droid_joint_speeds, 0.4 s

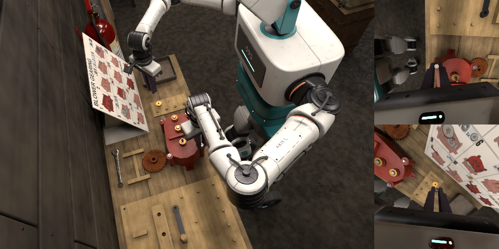R joints 87 44 -87 101 -92 91 -156, 465 -200 949, 0 0 -100, 55 -84 0, 12. L joints 98 32 -106 123 89 -77 -168, 341 100 917, 0 0 -100, 98 21 0, 14. Torso joints 389. Base. Camera 459 559 1824, -8 -52 -85, -96 27 -7

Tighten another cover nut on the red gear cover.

[0.00, 0.00, 0.00, 0.00, 0.00, 0.00, 0.00, 1.00, 0.00, 0.00, 0.00, 0.00, 0.00, 0.00, 0.00, 0.78, 0.000, 0.000, 0.000, 0.000]
